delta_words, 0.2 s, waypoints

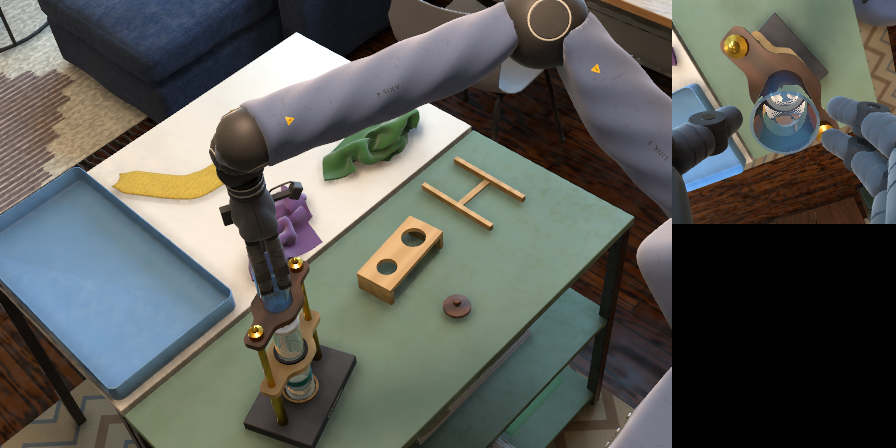R -250 1161 989, 0 100 0, 30 0 -95, 69, tips 0 -47 176, 15 45 178, -15 45 178. Camera 1576, -8 73 67, 99 11 0

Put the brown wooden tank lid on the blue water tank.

R up 24 tipaway 0 open 1t500500500i500500500m500500500
